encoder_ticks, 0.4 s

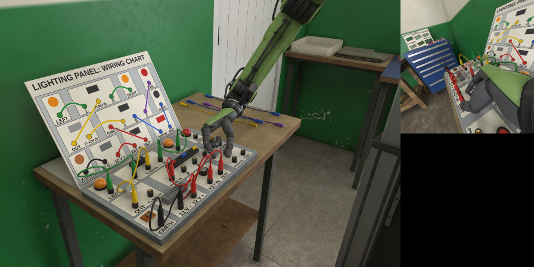R joints -44 41 62 45 95, 172 -422 892, 41 63 -66, 85 -53 2, 12, tips 15 28 125, 15 66 126, 7 44 74, -10 40 66. Torso joints 920. Camera 707 59 1332, -61 -64 -47, -73 69 1
1547,2515,2750,2555,3128,12,15,28,125,15,66,126,7,44,74,-10,40,66,920

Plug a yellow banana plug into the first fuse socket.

1473,2628,2798,2631,3142,11,15,28,125,15,66,126,7,44,74,-10,40,66,920
